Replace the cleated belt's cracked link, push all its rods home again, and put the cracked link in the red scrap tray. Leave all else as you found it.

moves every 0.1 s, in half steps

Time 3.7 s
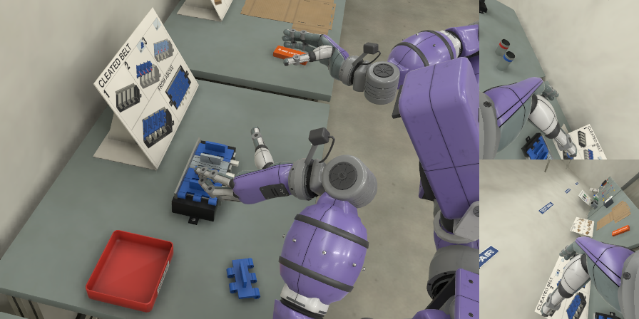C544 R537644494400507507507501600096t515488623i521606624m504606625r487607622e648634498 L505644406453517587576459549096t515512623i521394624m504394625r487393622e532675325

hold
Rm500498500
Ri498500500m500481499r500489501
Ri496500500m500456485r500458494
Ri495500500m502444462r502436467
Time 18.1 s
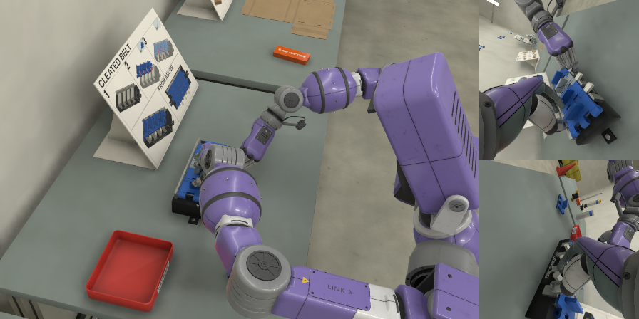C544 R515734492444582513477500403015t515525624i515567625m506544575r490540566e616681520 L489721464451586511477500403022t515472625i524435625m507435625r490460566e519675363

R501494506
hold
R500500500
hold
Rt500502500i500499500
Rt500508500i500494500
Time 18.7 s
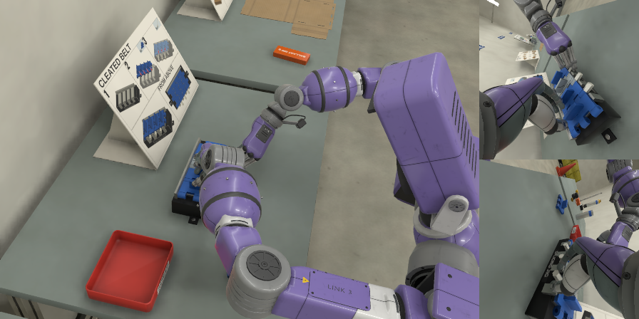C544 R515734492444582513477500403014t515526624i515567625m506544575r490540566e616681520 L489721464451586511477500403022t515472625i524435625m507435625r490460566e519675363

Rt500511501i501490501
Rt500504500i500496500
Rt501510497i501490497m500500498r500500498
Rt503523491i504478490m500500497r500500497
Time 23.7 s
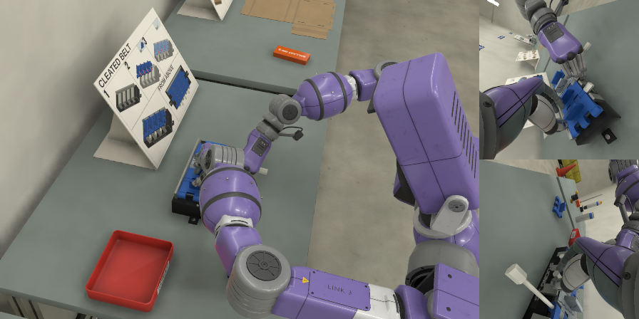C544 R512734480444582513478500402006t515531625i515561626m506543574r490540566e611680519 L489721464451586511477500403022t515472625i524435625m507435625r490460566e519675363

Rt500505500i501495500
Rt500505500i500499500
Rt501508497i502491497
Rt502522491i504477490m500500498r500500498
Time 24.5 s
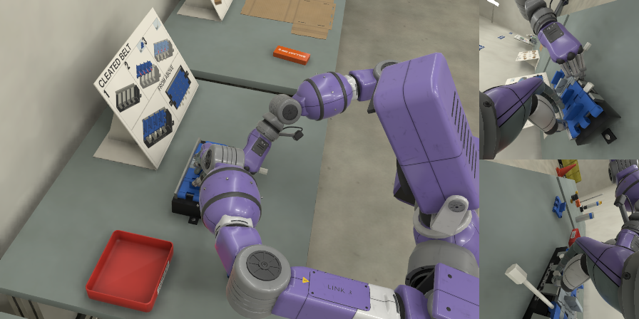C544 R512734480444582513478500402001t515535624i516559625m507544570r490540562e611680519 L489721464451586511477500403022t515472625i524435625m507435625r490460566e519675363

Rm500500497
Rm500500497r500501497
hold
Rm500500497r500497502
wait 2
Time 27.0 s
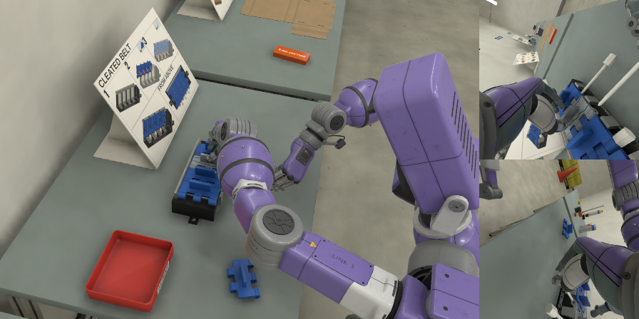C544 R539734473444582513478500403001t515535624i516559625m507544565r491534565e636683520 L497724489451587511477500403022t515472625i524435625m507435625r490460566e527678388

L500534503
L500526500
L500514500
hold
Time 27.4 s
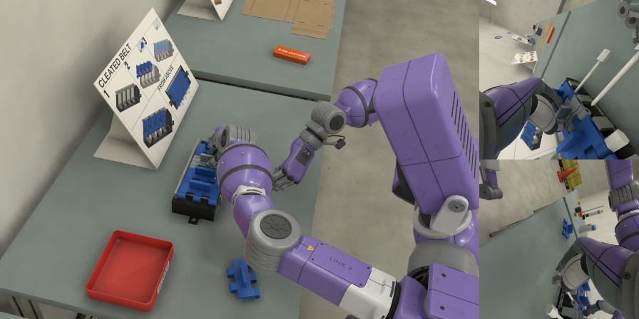C544 R539734473444582513478500402001t515535624i516559625m507544565r491534565e636683520 L497729489451586511477500403022t515472625i524435625m507435625r490460566e527682388

hold
Lt500496500i500503500m500503500
Lt500494500i500505500m500505500
Li500501500
Lt500495500m500505500
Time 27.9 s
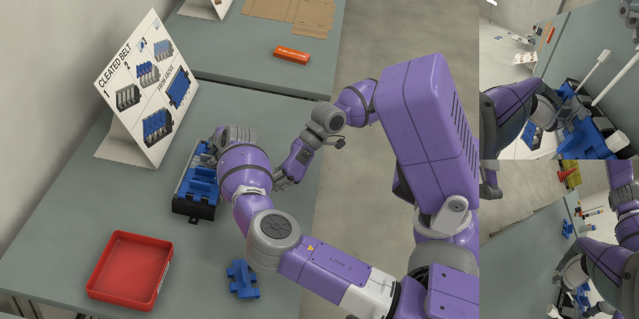C544 R539734473444582513478500402001t515535624i516559625m507544565r491534565e636683520 L497728489451586511477500403014t515466625i524436626m507439625r490460566e527682388

Lt500495500m500505500
Lt500497499i499503499m500501499
Lt501494498i499505499m500501499r500500499
Lt501493497i499508498m499503498r500500497
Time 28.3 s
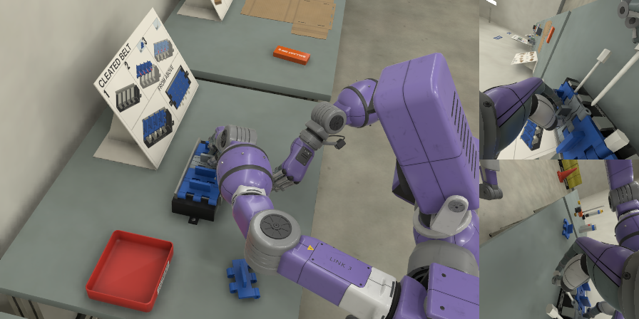C544 R539734473444582513478500402001t515535624i516559625m507544565r491534565e636683520 L497729489451586511477500403007t515462624i523439625m507441625r490460565e527682388

Lt501492498m499504499
L500492500i500504499m500505498r500500497
L500480500t501492497m500505498r500499498
L500468500t501490496i499504499r500499498
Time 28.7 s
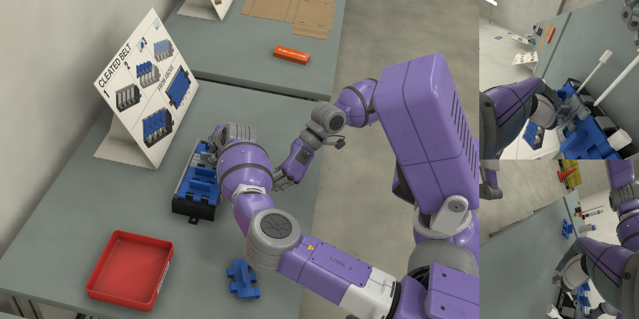C544 R539734473444582513478500402001t515535624i516559625m507544565r491534565e636683520 L497726489451586511477500403004t516461624i524441624m506442625r490459562e527681388

L501458498t500489496i499505499m499506498r500499498
L499442494m499507497
L495434483t500488496i499507498r500500498
L484450452t501487495m500508497e481470452
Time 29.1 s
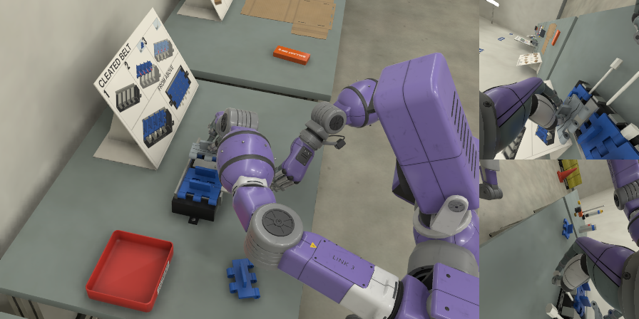C544 R539734473444582513478500402001t515535624i516559625m507544565r491534565e636683520 L497714486451586512477500403003t515461623i523442625m506443625r490459560e527676386

L475478422t501485494i499507497e469484423
L468492404t501484494i499508497m500509496r500499499e467494406
L470500403t501483493i499509497r500499498e473500408
Re500506500 L470504403t501482493m499510495e483502405
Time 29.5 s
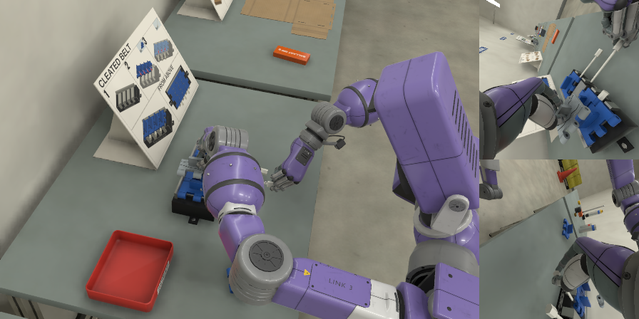C544 R539734473444582513478500402001t515535624i516559625m507544565r491534565e636682520 L490712466451586512477500403003t515460623i524442625m506443625r490458558e520674368

L470504403t501483493m499509495r500499498
L468506404t501484494i498508498m499509496
L464506403t501485494i498507497m500508496
L459514407e501516424
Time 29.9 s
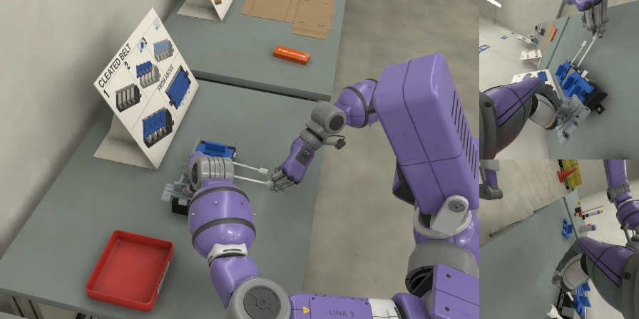C544 R539734473444582513478500402001t515535624i516559625m507544565r491534565e636683520 L482713445451586512477500403003t515461623i523442625m506443625r490457556e518676348

L454518410t501486495r500500499e505512432
L451522416t500487495i499506498m499507497
L446524417t500486495i499507498
R500500500 L441530423
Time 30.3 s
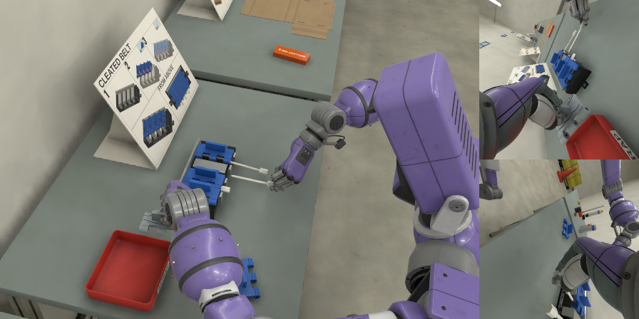C544 R539734473444582513478500402001t515535624i516559625m507544565r491534565e636683520 L471718426451586512477500403003t515461624i523442625m506443625r490457556e520680334

L442532432
L450530443
L459524452e504512485
L470516467t500488496i499506498
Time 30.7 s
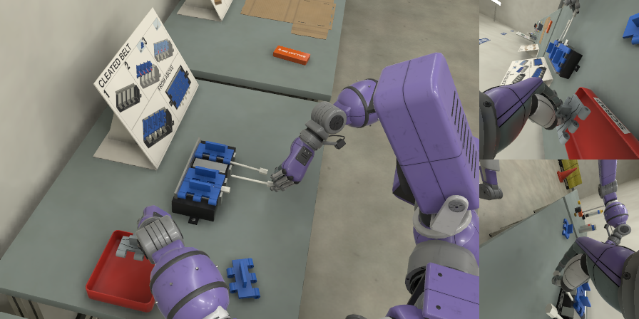C544 R539734473444582513478500402001t515535624i516559625m507544565r491534565e636683520 L461724415451586512477500403003t515461624i523442625m506443625r490457556e521685329

L482508481
L493504492
Lt500488496
L500500500t500489496m500506497
Li500505498
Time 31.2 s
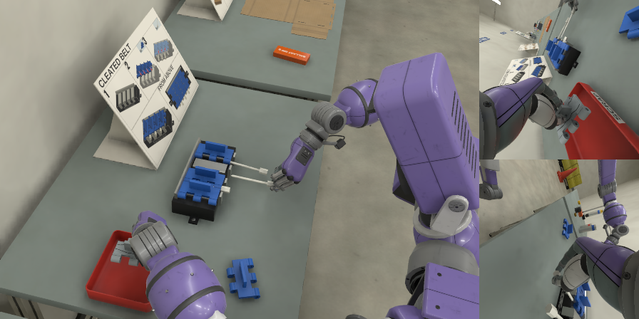C544 R539734473444582513478500402001t515535624i516559625m507544565r491534565e636683520 L459725413451586511477500403003t515461624i523442625m506443625r490457556e521686328

Lt500490496
L500508500
L499518502
L499534502501500498500t500488496
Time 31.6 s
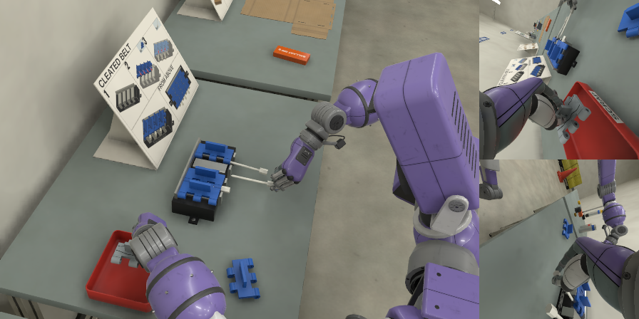C544 R539734473444582513478500402001t515535624i516559625m507544565r491534565e636683520 L459727413451586511477500403004t515461624i524442625m507443625r490457556e521687328

L499544502502500497500t500487495i499506498m499507497
L500544500t500486495
L500536500
L500526500m500508496
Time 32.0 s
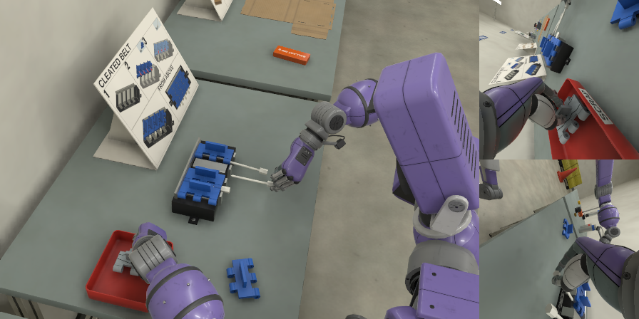C544 R539734473444582513478500402001t515535624i516559625m507544565r491534565e636683520 L459736413452587512477501403003t515461624i524442625m506443625r490457556e521692329

L500518500
L500510500
hold
hold
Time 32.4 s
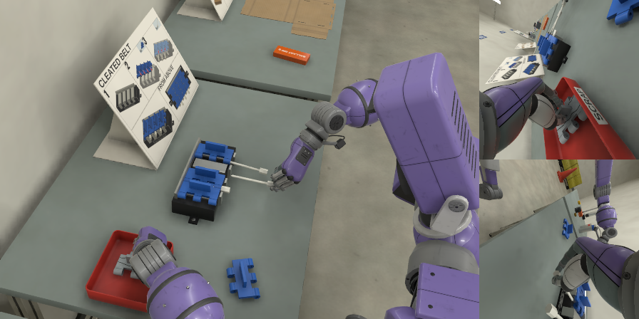C544 R539734473444582513478500402001t515535624i516559625m507544565r491534565e636683520 L459739413452587512477501403003t515461624i524442625m507443625r490457556e521693329

hold
L500500500t500494498i499503499m499504498
L500502500t500499500i500501500m500501500
Lt500501500i500499500m500499500
L500502500t500501500i500498500m500498500
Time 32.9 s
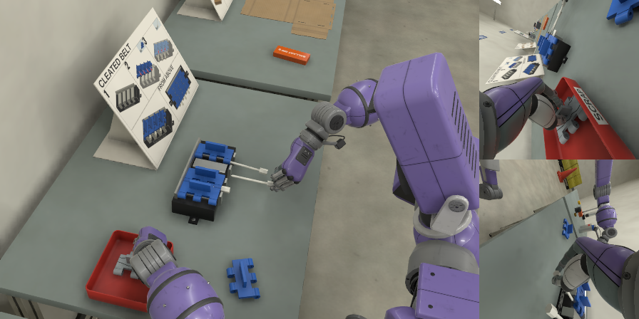C544 R539734473444582513478500402001t515535624i516559625m507544565r491534565e636683520 L459739413452587512477501403005t515463624i524442625m507442625r490457556e521693329

Lt500502500i500497500m500497500
L500500500t500502500i500497500m500497500
L500490500t500508500i500493500m500494500r500502504e497486500
L500476500i500493500r500501505
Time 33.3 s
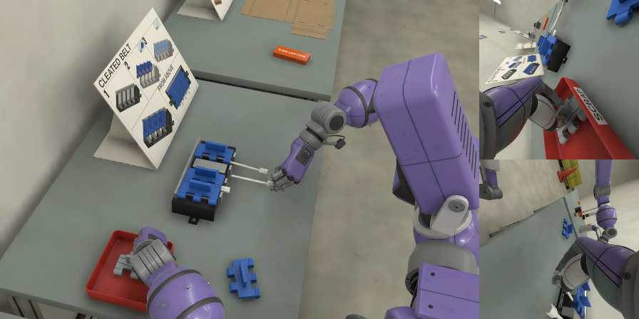C544 R539734473444582513478500402001t515535624i516559625m507544565r491534565e636683520 L459738413452587512477501403012t515466624i524438625m507438625r490457556e521692329

L503454500500498500500i500496500r500501505
L506440499498496499500i500500501r500501506
L516446500498484499500r500501505
L528468499501470498500r500501504
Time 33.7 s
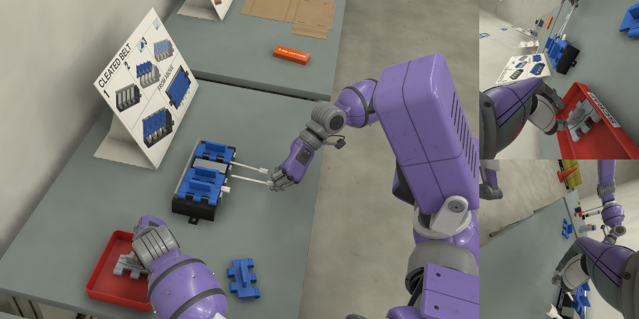C544 R539734473444582513478500402001t515535624i516559625m507544565r491534565e636683520 L461728413452587509483501401021t515471624i524434626m507435625r490459564e521686327

L537486498501464498500
L538496500500464500500
L536502500498464499500r500500501
L537504498500462497500
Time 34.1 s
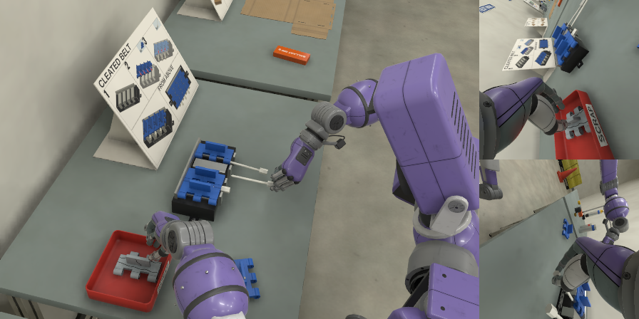C544 R539734473444582513478500402001t515535624i516559625m507544565r491534565e636683520 L469726412452587496510501400021t515471624i524435626m507435625r490460566e523682323

L537502498501462498500e501490498
L537502498501462498500e499488504
L536502500500464497500
L536502500498462499500
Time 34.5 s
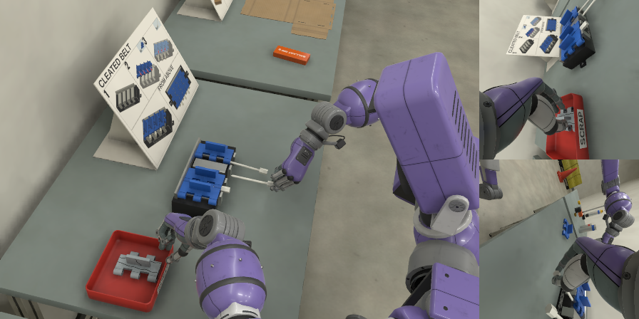C544 R539734473444582513478500402001t515535624i516559625m507544565r491534565e636683520 L477727411456588483537501407021t515471624i524435626m507435625r490460566e523680324

L534500499500464500500
L534502499501464498500
L537502498500462497500
L536502500498464499500
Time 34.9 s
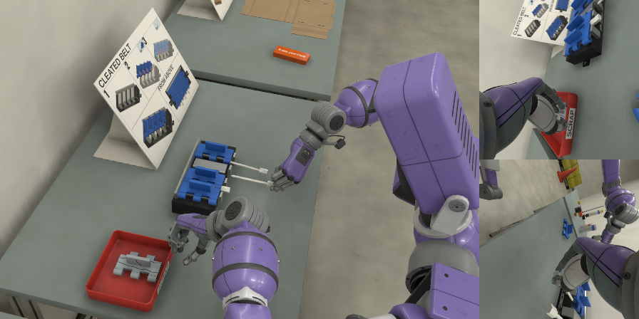C544 R539734473444582513478500402001t515535624i516559625m507544565r491534565e636683520 L485727411463588472562501421021t515471624i524435626m507435625r490460566e521680330

L536502500498464499500
L537502501500462500500e491492541
L536502503500464500500
L538502504500464500500
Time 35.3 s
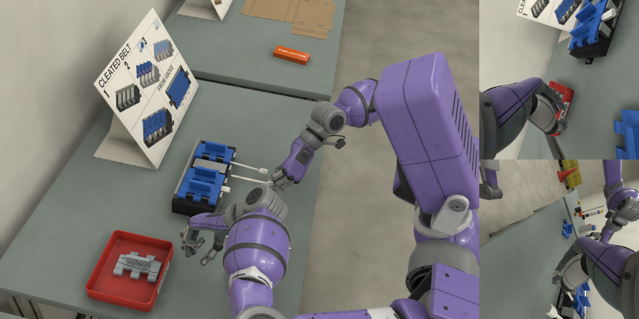C544 R539734473444582513478500402001t515535624i516559625m507544565r491534565e636683520 L493727410472589463581501441021t515471624i524435626m507435625r490460566e519679338

L536502503501464498500
L536502503501464498500e497486549
L537504501500462497500e499474550
L537502501500464500500e502472550
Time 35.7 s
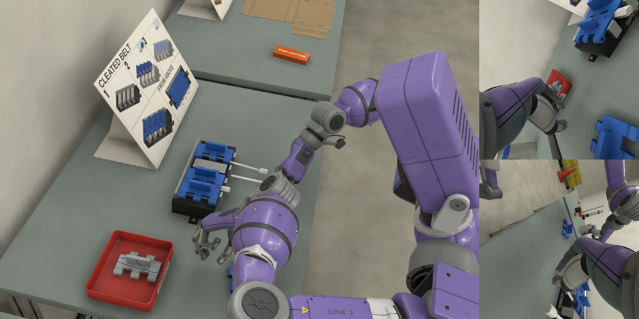C544 R539734473444582513478500402001t515535624i516559625m507544565r491534565e636683520 L502728410484589458594501466021t515471624i524435626m507435625r490460566e518677348

L537502501500464500500e503478548
L536500503501462498500e504476547
L534504502501464498500e504482541
Re499502502 L534500502500464500500e508478539
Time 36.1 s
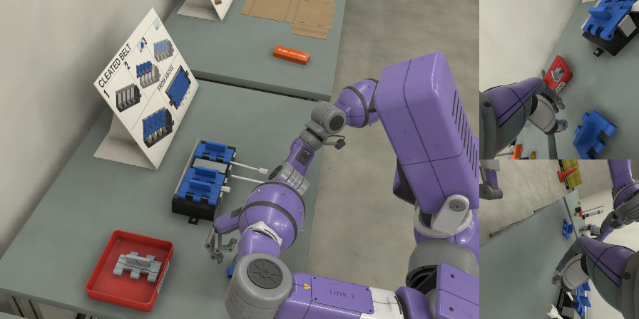C544 R539734473444582513478500402001t515535624i516559625m507544565r491534565e636683520 L510728411496590456600501493021t515471624i524435626m507435625r490460566e519672358

L530500501501470498500e508480535
L527500501501474498500e507480526
L518500499500482500500e506482518
L510502500500488500500e506482512
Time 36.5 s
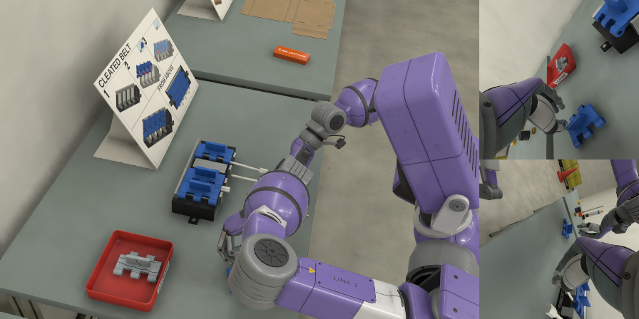C544 R539734473444582513478500402001t515535624i516559625m507544565r491534565e636683520 L516728411505590457599501513021t515471624i524435626m507435625r490460566e521668364

L504502501
hold
hold
hold
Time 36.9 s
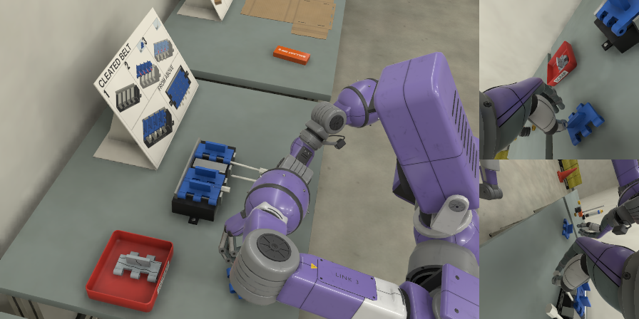C544 R539734473444582513478500402001t515535624i516559625m507544565r491534565e636683520 L517728411506590457599500515021t515471624i524435626m507435625r490460566e521667365

L502502497e501494498
L505504494e502488497
L506504492e504484498
L506502492500498500500e504486501
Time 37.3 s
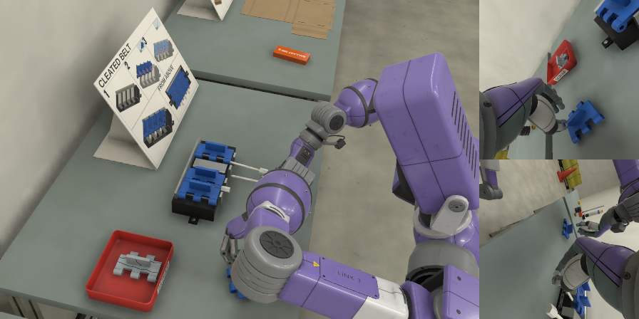C544 R539734473444582513478500402001t515535624i516559625m507544565r491534565e636683520 L518729409506590457599500515021t515471624i524435626m507435625r490460566e522664364

Le501494498
hold
L500500500
hold
L500502500
L502512501e502494504
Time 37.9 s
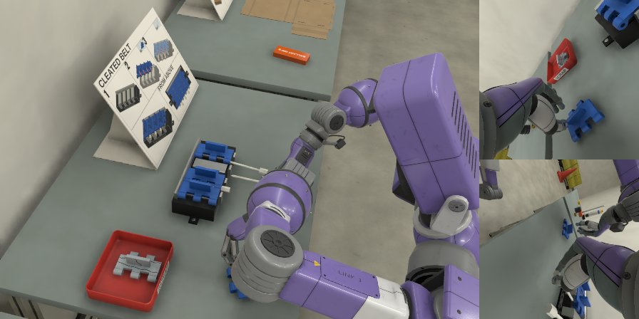C544 R539734473444582513478500402001t515535624i516559625m507544565r491534565e636683520 L518730409507590457599500516021t515471624i524435626m507435625r490460566e522664364

L502522501e502494507
L500532500e503498512
L500540500e500510513
L500536500e498514509
